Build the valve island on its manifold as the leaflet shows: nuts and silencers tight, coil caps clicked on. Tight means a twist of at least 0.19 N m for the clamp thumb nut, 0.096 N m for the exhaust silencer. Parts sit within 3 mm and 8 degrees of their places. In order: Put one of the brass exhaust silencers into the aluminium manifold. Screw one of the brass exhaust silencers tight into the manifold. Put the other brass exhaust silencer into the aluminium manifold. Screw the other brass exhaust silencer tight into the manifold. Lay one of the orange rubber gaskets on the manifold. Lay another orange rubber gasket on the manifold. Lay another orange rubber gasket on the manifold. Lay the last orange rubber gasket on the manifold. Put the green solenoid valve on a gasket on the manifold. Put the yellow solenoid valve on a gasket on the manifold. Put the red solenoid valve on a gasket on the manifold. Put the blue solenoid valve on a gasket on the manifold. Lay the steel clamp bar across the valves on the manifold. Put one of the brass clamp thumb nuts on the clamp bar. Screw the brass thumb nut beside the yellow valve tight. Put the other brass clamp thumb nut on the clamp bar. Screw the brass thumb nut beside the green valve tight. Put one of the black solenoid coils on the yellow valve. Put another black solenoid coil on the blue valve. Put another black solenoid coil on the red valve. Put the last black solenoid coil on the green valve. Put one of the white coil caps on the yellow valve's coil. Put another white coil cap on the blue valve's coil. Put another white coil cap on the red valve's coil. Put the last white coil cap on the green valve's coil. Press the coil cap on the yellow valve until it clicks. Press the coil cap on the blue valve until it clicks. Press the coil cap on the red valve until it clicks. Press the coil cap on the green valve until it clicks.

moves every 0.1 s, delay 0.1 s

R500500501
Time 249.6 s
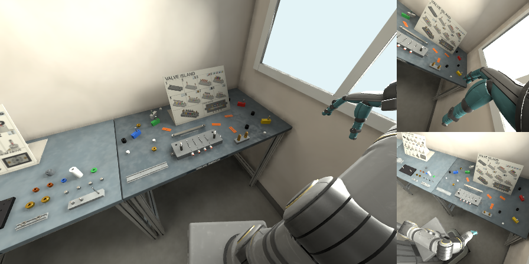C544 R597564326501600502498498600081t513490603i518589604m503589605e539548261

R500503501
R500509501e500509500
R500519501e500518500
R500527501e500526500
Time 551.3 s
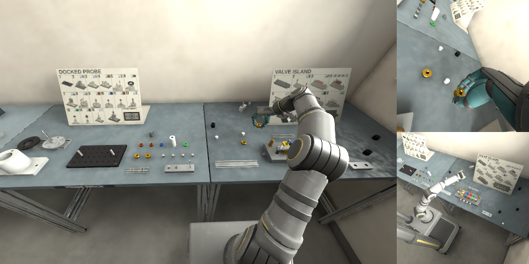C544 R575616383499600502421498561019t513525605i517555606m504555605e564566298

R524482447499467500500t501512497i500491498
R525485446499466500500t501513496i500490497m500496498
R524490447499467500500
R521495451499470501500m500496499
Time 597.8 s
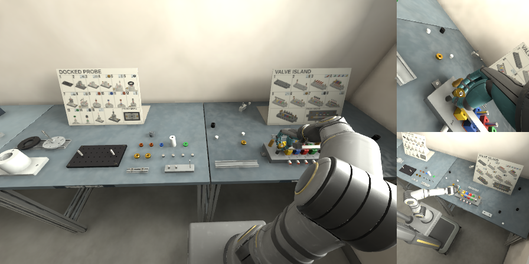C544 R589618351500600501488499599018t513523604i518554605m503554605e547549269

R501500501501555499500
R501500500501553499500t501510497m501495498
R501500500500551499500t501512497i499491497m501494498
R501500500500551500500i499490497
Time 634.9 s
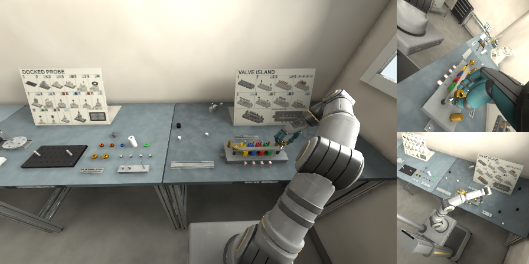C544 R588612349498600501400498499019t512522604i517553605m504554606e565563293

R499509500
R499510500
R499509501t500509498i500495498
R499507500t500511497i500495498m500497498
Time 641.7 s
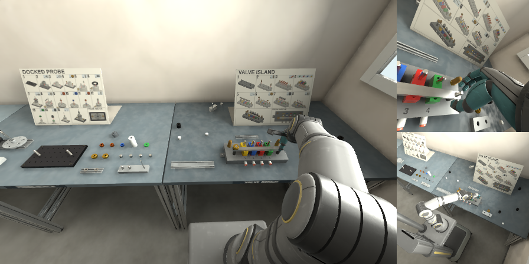C544 R590617351502600500549499587034t512516604i518562605m503562606e539548263

R500499502501445501500
R500499502501437501500
R500499501501431501500
R501499501502428501500
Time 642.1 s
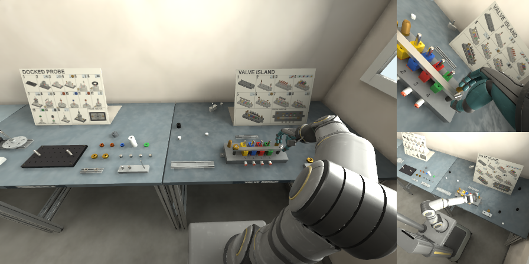C544 R589617351501600500486500599034t512516604i518562605m503562606e544548268

R500499500501427501500
R500500500500427501500e542526544
R500500499499427501500
R501500499499428501500t500501500i500499500m500498500
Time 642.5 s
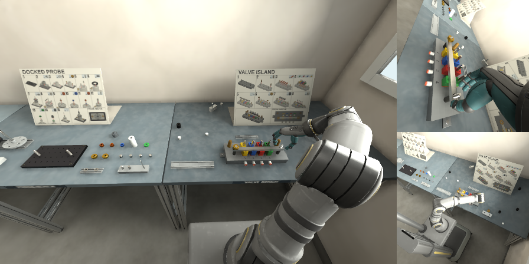C544 R588616351500600502417499556034t512516604i518562605m503562606e556554282

R502500499499444501500t500505500i500495500m500494500
R501500499499467501500
Rt500505500i500495500m500494500
Rt500504500i500495500m500494500
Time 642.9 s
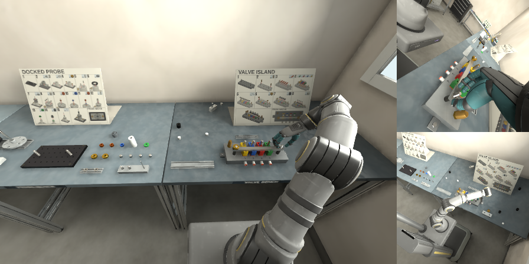C544 R588616350498600501400498500025t513520604i518558605m503557606e565563293

Rt500504500i500495500m500494500
Rt500504500i500495500m500494500
Rt500504500i500495500m500494500
Rt500504500i500495500m500494500
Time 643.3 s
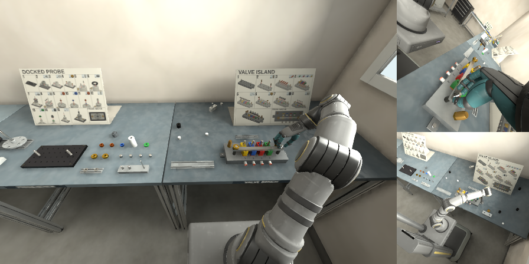C544 R588616350498600501400498499015t513524604i518553605m503550606e566564293

Rt500504500i500495500m500494500
Rt500504500i500494500m500494499
Rt500505500i500494500
Rt500505500i500494500
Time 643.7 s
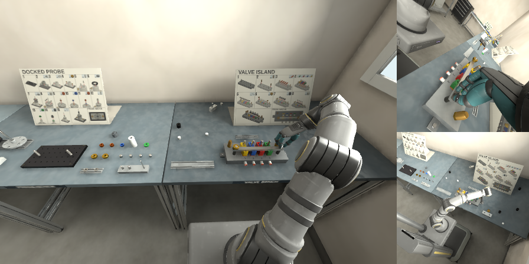C544 R588616350498600501400498499004t513529605i518547606m503543605e566564294

Rt500501500i499498500m500499500
Rt500505498i499497498m500498499
Rt500507497i499496498m500497499
R500500501500501500500
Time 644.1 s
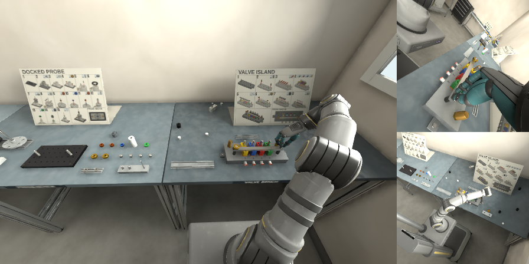C544 R588616350498600501400498499000t513530605i518543605m503542605e566564294

R500500501500517500500t500508498i500495499m500496499
R499499501500539500500i500495498
R498499501500559500500m501498499
R498499502501568500500t501508498i499495498
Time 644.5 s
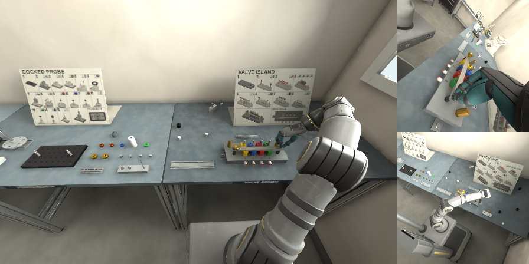C544 R588616350499600501403499524000t512531604i518542605m503539605e564561291

R499499502501571500500t501509497i499495498m501499499
R499499501501572500500t502511496i499495498m500498499
R500499501500573500500t502512496
R500500501500572500500i499495498m500497498
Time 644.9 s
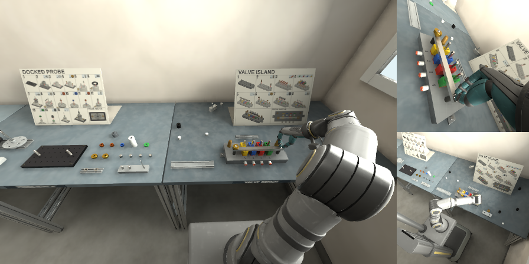C544 R588617351500600502451499587000t510531604i518540604m504541605e553552277

R500500501500567500500
R500499501501560500500
R501499501501554499500
R501499502501550499500
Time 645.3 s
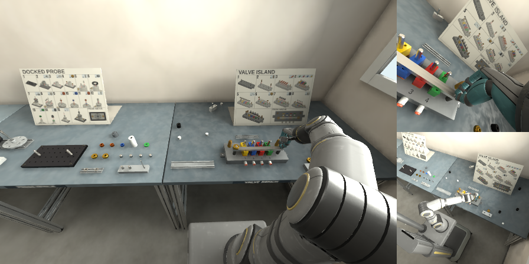C544 R589617351501600501526499597000t510533604i517539604m503544606e542548265

R501499502500549499500
R501499502500550500500
R502499502501555500500
R503499501501562499500
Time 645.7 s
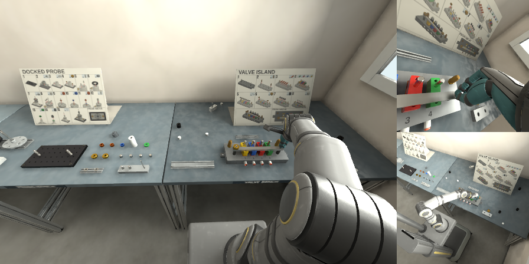C544 R590617351501600499574500567000t511534603i517538604m503543606e538548263

R504498501501568498500
R504498500500571498500
R505499500500572499500
R504499499500573499500
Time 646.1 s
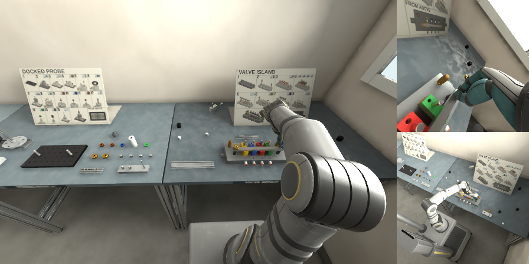C544 R590616350501600499600499497000t509535603i517536602m503542605e543549273

R504500498500573500500
R503500497500572500500
R503500497499554500500m500496499
R502500497499531500500
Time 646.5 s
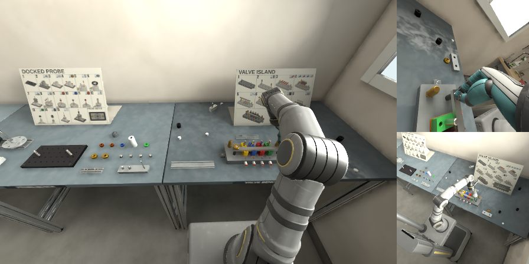C544 R590616350501600499566499425000t508534603i517533601m504540604e552557291

R502500497499512500500
hold
hold
hold
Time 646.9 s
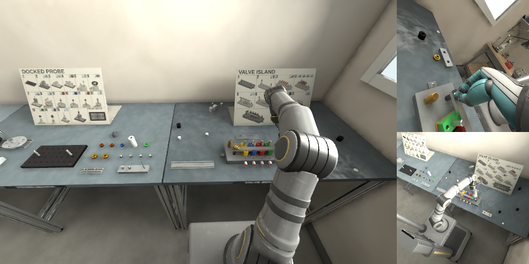C544 R590616349501600498551498414000t508534603i517532601m503541606e554561296

Rt505507498i501505502m501497498
Rt505499500i501513505m500505500
Rt505488501i501520505m500514500
R502500498t504483501i502527505m500517500
Ri502528505m500518500
Rt503490501i501531506
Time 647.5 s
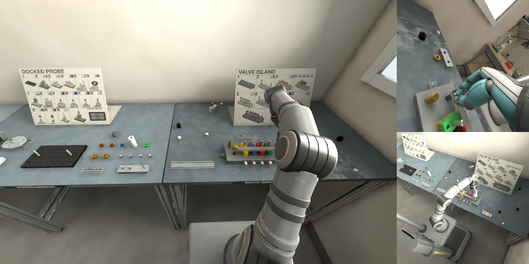C544 R590616350501600498551498414010t511523604i517536599m503554606e554561296

Ri501536505m500506500
Ri500515501
Ri500501500
Ri500493501
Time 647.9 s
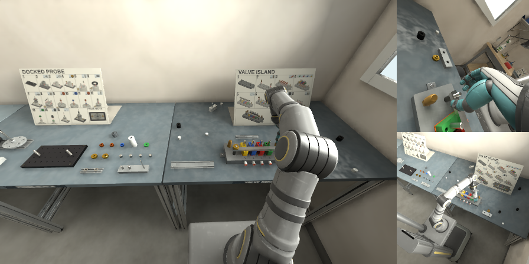C544 R590617349501600498551498414038t513516605i518570605m503563605e554561296

R500500500500491500500i500494500
R500500501500470500500
R500499501500448500500
R499499501500434500500i500499500
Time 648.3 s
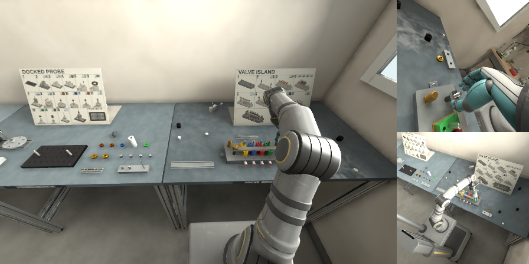C544 R590617349501600498566498425034t513516605i518563605m503563605e553559294

R499499501500429500500
R499500501500428500500
R499500501500429500500
R499500500500430500500
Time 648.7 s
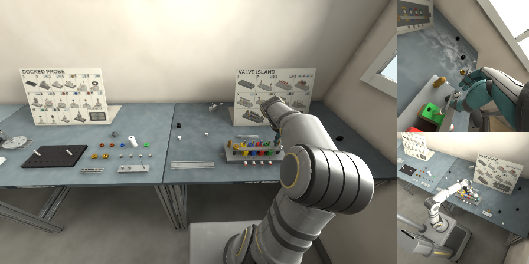C544 R590617351502600499600498496034t513516605i518562605m503563605e546550278

R499499500500432500500
R499499500501438500500
R500498501502445500500
R502498501502449500500
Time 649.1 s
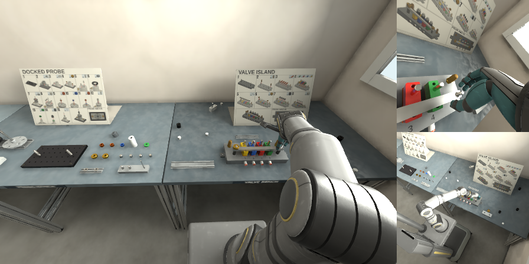C544 R589617351502600499574499567034t513516605i518562605m503563605e539548265

R502498501501451500500
R502498501501451501500
R501498501501447501500
R500499502501440501500
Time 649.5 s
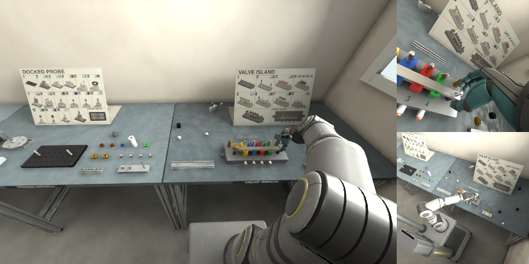C544 R589617351501600500527499596034t513516605i518562605m503563605e540548263

R500499502501433501500
R500499501501429501500e537512542
R501499500501427501500
R501500500501427501500
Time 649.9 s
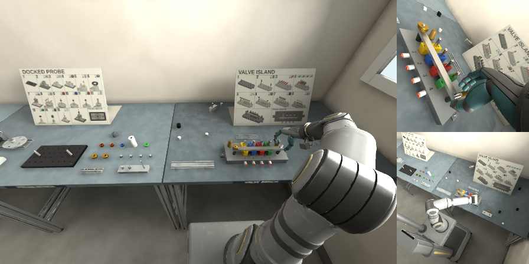C544 R588617351501600501453499588034t513516605i518562605m503563605e548550273

R501500500500427501500
R501500500499427501500
R501500499499438501500
R501501499499460501500
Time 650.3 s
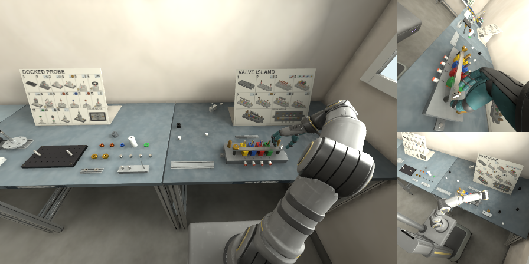C544 R588617351499600502401499515034t513516605i518562605m503563605e564561291

hold
R500500500
Rt500505500i500495500m500495500
hold
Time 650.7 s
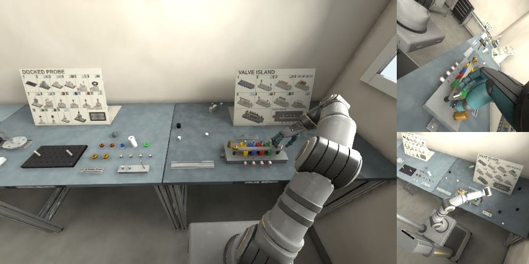C544 R588617350498600501400498499034t513516605i518562605m503563605e566564294

Rt500506500i500495500m500494500
Rt500505500i500495500m500494500
Rt500505500i500495500m500494500
Rt500505500i500495500m500494500
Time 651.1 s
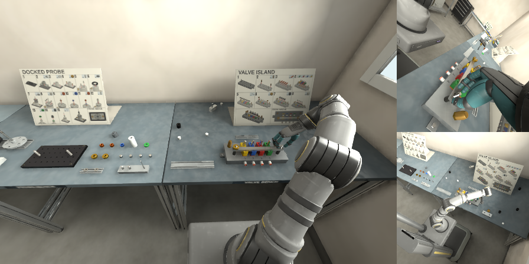C544 R588617350498600501400498499020t513523605i518555605m503555606e566564294

Rt500505500i500495500m500494500
Rt500505500i500495500m500494500
Rt500505500i500495500m500494500
Rt500505500i500494500m500494500
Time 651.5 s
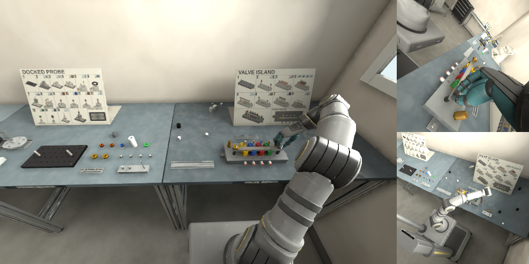C544 R588617350498600501400498499008t513528605i518550606m503548606e566564294

Rt500501500i500494500m500494500
Ri500494499
R499500500500511500500t500506498i499498499m500499499
R499500501500532500500t500509497i499498498m500500498
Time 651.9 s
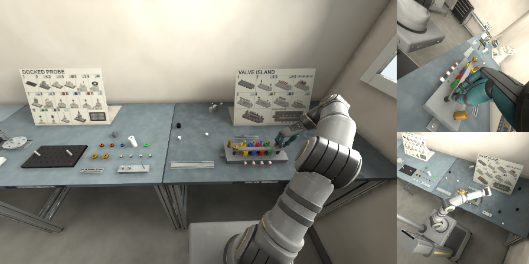C544 R588617350498600501400498499002t513529605i518544606m503542606e566564294

R500500501500554500500t500508498i499500499m500501499
R499499501500566500500t500508498i500498499m500499500
R499499501501571500500t501508498i500496499m500499500
R499499501501572500500t502509498m500498500
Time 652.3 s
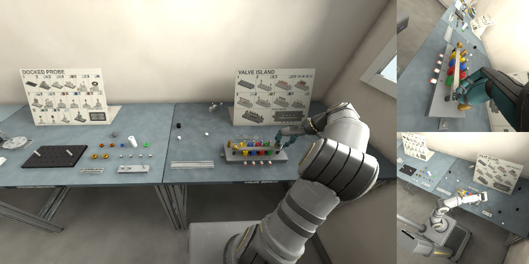C544 R588617351499600501416499555000t511530605i518545605m503542605e560557286

R499500501501573500500t503511497i500495498m500498499
R499500501500572500500t504512496
R499500501500569500500t505513496i499495498
R499499502501562500500t504512496i499495498
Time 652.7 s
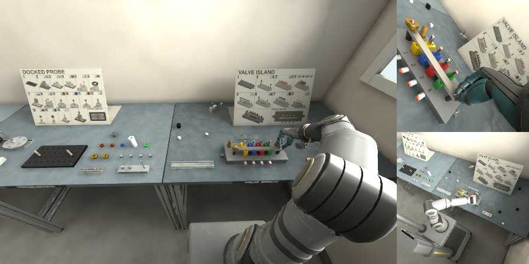C544 R589617351501600500495500600000t511533604i518543604m503542605e544548268

R500499502501556499500
R500499502501551499500
R501499503501550499500
R501499503501549499500
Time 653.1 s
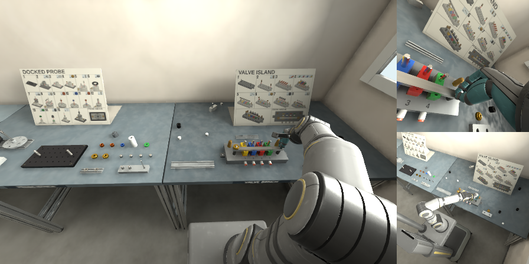C544 R589617351501600500548500588000t512535604i518541604m503543605e540548263

R502499503500553499500
R503498503500560499500
R504498502500566498500
R504498502500570498500
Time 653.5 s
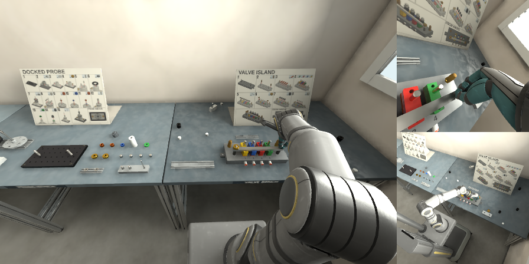C544 R590617351500600499590500543000t512535604i518540603m503542605e539548266

R504498501500572498500
R505498500500573498500
R505498499499573498500
R504499498499573499500
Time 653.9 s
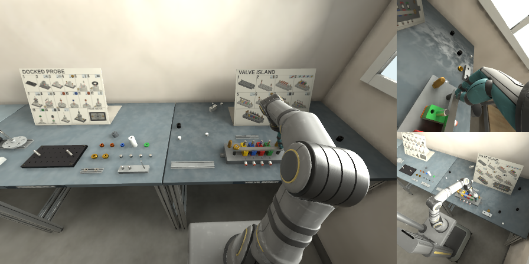C544 R590617350500600500593500463000t511535604i517538603m503542605e547551280

R503499497498561499500
R503499496498539499500
hold
Rt504509497m501497499
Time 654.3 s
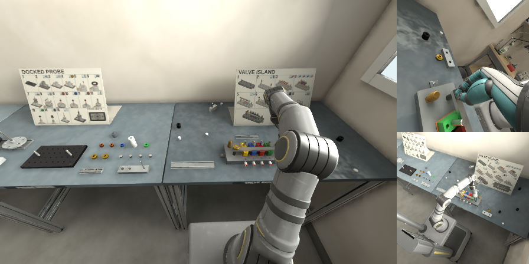C544 R590617350500600498553498415000t509535604i517537602m503542605e554560295

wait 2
Rt504507498i500504502m500500499
Rt503497500i501513503m500508500
Rt503486501i502521504m500519502
Rt503482501i502524504m500516501
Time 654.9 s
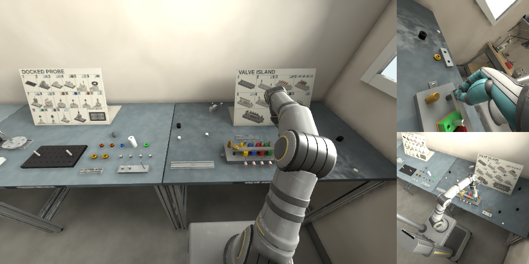C544 R590617350501600498551498414000t510534604i517536602m504543604e554561296

Rt501483501i501524503m500516500
R500499500t500491500i499512500m500507499
Ri499504500
hold
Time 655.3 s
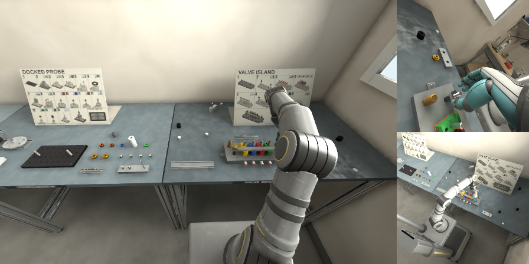C544 R590617349501600498551498414033t512517605i519563606m504562605e554561296

hold
hold
R500500500500487500500e500494491
R500500500500465501500
R500500500501445500500
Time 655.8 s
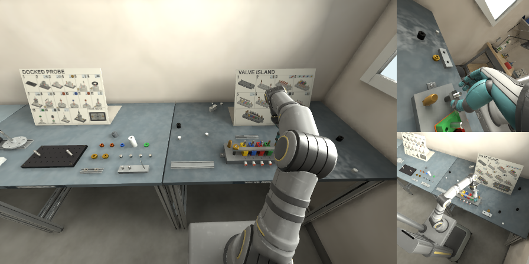C544 R590617349501600498553498415034t512516605i518563606m504562605e554560296

R500500501500433500500
R499500501500429500500
R499499501500428500500
R499499500500428500500
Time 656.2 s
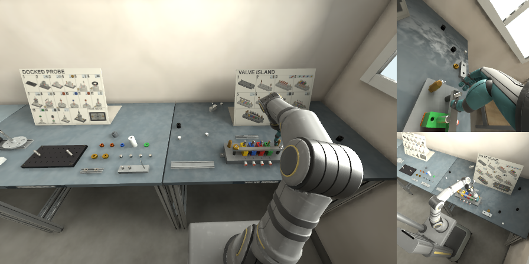C544 R591617350501600498595498469034t512516605i518563606m504562605e548552282

R499499500501429500500
R499499500501433500500
R500499500501440500500
R501498501501446500500
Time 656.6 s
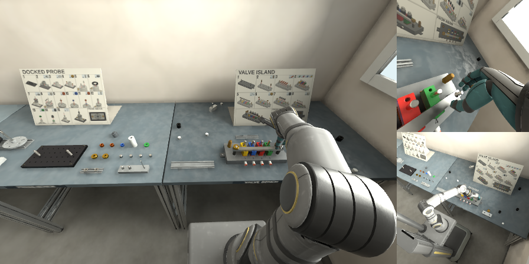C544 R590617351501600499587500549034t512516605i518563606m504562605e539548266

R501499501501450500500
R501498501502451500500
R501499501502451501500
R501499501501446501500
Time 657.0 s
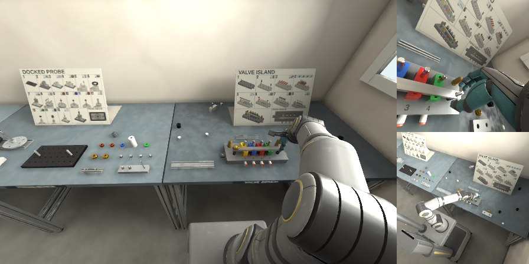C544 R589617351502600500544500590034t512516605i518563606m504562605e539548263

R501499502501438501500
R500498502501431501500
R500499502502428501500
R500499501501427501500
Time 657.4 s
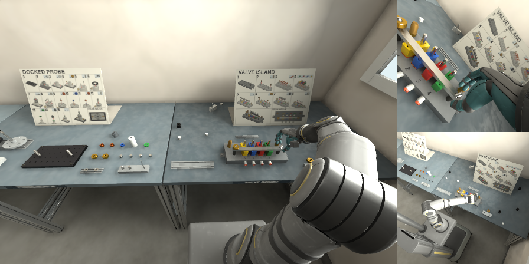C544 R589617351501600501478500598034t512516605i518563606m504562605e546549271

R501500500501427501500
R501500499500427501500
R501501499499428501500
R501501499499443501500
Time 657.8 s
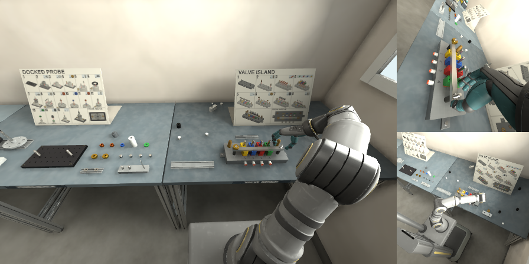C544 R588617351500600502413499549034t512516605i518563606m504562605e559556285

R501500499499465501500
hold
Rt500502500i500498500
R500500500t500506500i500494500m500495500
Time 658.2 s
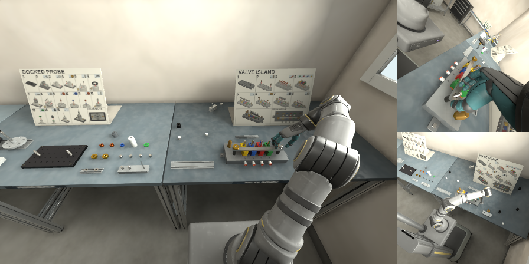C544 R588617350498600501400498500034t512516605i518563606m504562605e565563294

hold
Rt500505500i500494500m500495500
Rt500505500i500494500m500495500
Rt500504500i500494500m500495500
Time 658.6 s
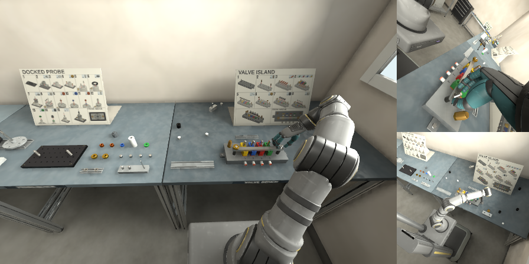C544 R588617350498600501400498499024t513522605i518557606m504558605e565564294

Rt500504500i500494500m500495500
Rt500504500i500493500m500495500
Rt500504500i500493500m500495500
Rt500505500i500493500m500495500
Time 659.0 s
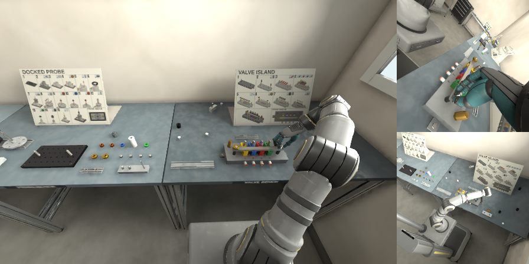C544 R588617350498600501400498499013t513526605i518550606m504552605e565564294

Rt500505500i500494499m500495500
Rt500505500m500495500
Rt500500499m500495500
R499500501500514500500t500503499m500500499
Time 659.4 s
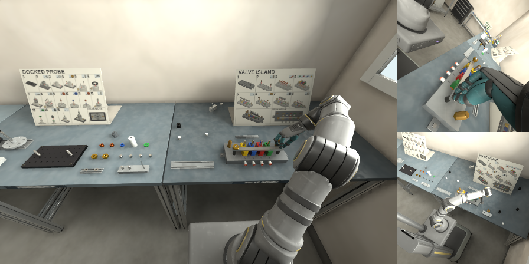C544 R588617350498600501400498499003t513530605i518543606m504546605e565564294

R499500501500537500500t500507498i499496499m500500499
R499500501500557500500t501512497i499494498m500499499
R499500501500568500500t501513496i499492497m500498499
R499499502500571500500
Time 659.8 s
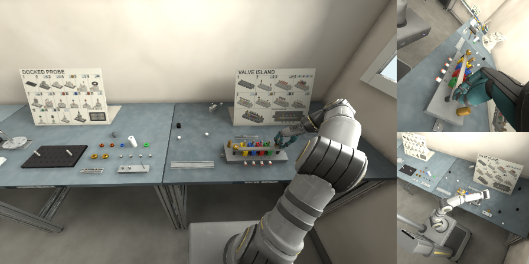C544 R588617350499600501405498531000t512531605i518542605m504545604e562559289

R499499502500572500500m500498499
R499499502500572500500
R499499502501572500500
R500499502501568500500
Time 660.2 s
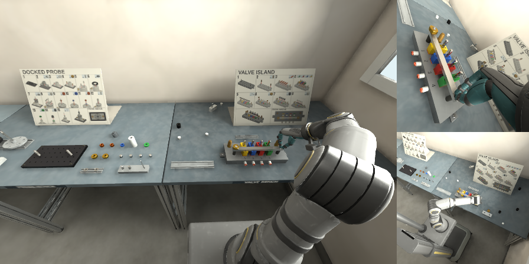C544 R589617351500600501459499591000t511532604i518537604m503544604e549550275

R500499502501561499500
R500499502500554499500
R501499503500550499500
R501499503501549499500
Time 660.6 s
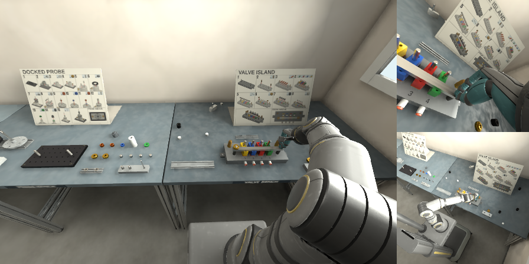C544 R589617351501600500531499595000t510534604i518537603m503545605e541548264

R501499503501550499500
R502499503500555499500
R503499503500561499500
R504498502500567498500
